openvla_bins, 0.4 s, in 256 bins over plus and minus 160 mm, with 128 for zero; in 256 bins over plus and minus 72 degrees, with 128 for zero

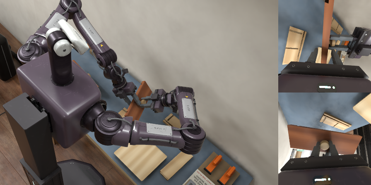R 21 51 1488, -80 11 59, -23 85 -47, 29. L -25 53 1470, 48 70 52, 80 -11 -59, 46. Base. Camera 1367, 13 -61 -78

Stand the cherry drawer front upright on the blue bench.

128 128 128 128 128 128 3 128 128 128 128 128 128 13 128 128 128
